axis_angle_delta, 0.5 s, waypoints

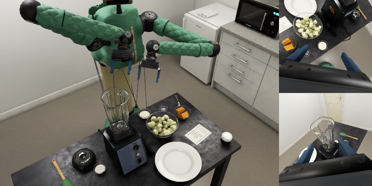R 639 -326 499, 64 -59 -49, -68 -73 -2, 83. L 556 -95 288, 33 -43 -84, -71 -70 8, 110. Camera 1597 -787 1267, -65 39 -66, 54 84 -4

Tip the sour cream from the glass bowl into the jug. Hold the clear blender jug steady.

right position: 0.2 1.6 -4.1; rotation: -0.20 0.82 -0.54 1.3; gripper: 8.0
left position: 0.4 -3.6 -14.4; rotation: 0.73 0.21 0.65 11.4
